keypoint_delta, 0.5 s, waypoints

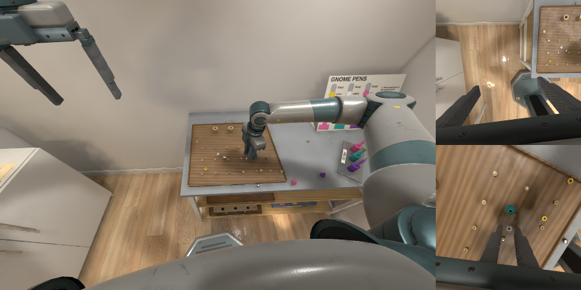R 149 596 404, 0 100 -1, 32 -1 -95, 26. L -327 209 320, 0 100 0, 98 0 18, 128. Base. Camera 1458, 0 79 62, 100 0 0

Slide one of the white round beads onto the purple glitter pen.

R503524498 L500500500 B500500500
